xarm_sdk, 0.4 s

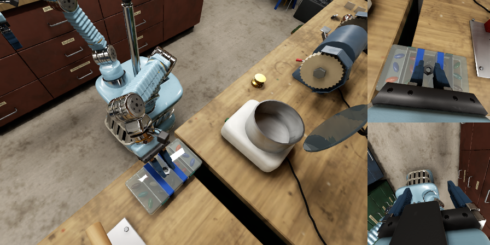R 425 -202 961, 0 0 -100, 0 -100 0, 94. L 327 649 956, 0 71 -71, 100 -1 0, 27. Camera 451 767 1533, -42 -30 -86, -70 71 10
right.set_servo_cartesian([425.0, -201.9, 961.4, 179.9, 0.1, 0.0])
right.set_gripper_position(850)
left.set_servo_cartesian([327.2, 648.9, 956.2, -179.8, -45.0, 89.6])
left.set_gripper_position(240)

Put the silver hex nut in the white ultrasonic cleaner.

right.set_servo_cartesian([425.0, -201.9, 961.4, 180.0, 0.0, 0.0])
left.set_servo_cartesian([326.8, 649.5, 960.2, -179.9, -45.2, 89.7])
left.set_gripper_position(8)
